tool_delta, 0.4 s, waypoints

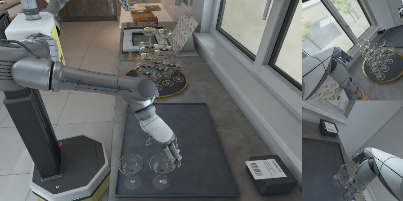R 40 547 464, -1 100 -1, 72 0 -69, 104, tips 9 -10 133, 25 110 136, 6 113 136, -11 113 132. L -212 319 1478, 28 95 -12, -87 31 38, 104, tips 9 10 133, 25 -112 135, 6 -113 135, -11 -113 131. Base. Camera 704, 0 58 81, 100 0 0

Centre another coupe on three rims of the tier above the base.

R501499541499500501499t500500500i500502499m500500500r500499500 L499500500i500500500m500500500 B500500500
